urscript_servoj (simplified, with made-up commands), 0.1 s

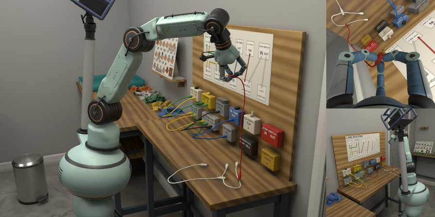R joints 54 20 60 36 91 -76, 428 -345 424, 43 24 -87, 80 35 49, 12, tips 0 -16 132, 11 6 131, -11 7 132. Torso joints 280. Base. Camera -290 -1508 714, 33 90 -29, 94 -35 -2
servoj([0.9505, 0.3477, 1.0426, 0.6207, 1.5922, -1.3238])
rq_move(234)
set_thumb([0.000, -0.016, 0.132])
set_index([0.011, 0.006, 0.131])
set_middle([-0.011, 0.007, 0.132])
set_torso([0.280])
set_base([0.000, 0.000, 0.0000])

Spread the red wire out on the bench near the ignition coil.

servoj([0.9151, 0.2462, 1.1604, 0.6168, 1.5239, -1.2034])
rq_move(255)
set_thumb([0.000, -0.007, 0.127])
set_index([0.011, 0.002, 0.130])
set_middle([-0.008, 0.000, 0.127])
set_base([0.000, 0.000, -0.0001])
